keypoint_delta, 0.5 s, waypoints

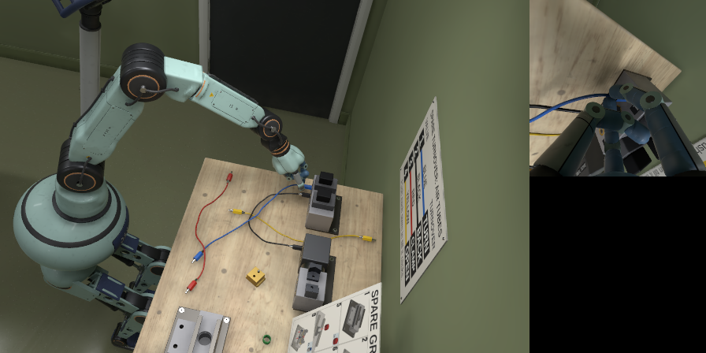R 219 1084 896, 54 84 -10, 82 -55 -15, 17, tips 0 28 100, 7 -8 143, -10 -7 143. Camera 1137, 7 76 64, 100 -10 0

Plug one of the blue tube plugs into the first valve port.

R489506503504496499497501501t500500500i488517497m516505494
